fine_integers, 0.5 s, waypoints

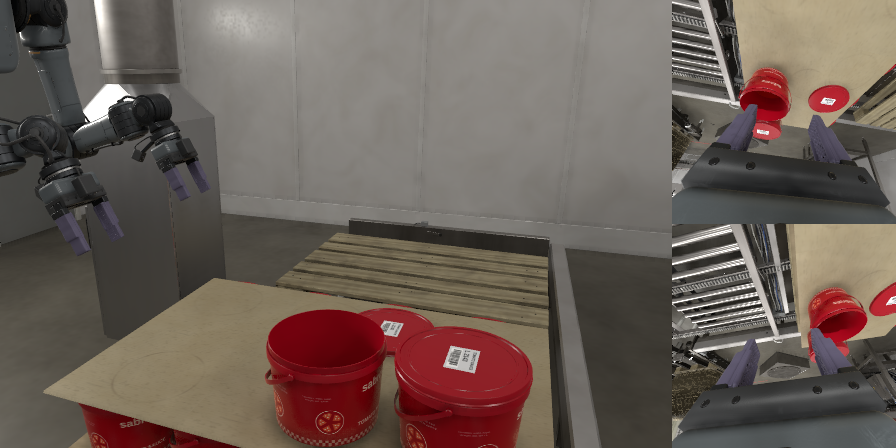R 494 -111 1108, 46 0 -89, 0 100 0, 73. L 491 196 1135, 46 0 -89, -1 100 0, 73. Base. Camera 1212 -806 1412, -33 90 -29, 94 34 0
49372,-11067,110833,-4,26651,-66,7300,49073,19573,113477,-77,26670,35,7284,0,0,0

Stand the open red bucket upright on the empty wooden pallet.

51186,-12456,117499,40,24433,-19,7300,51220,12553,117578,-35,24434,41,7284,0,-2,0
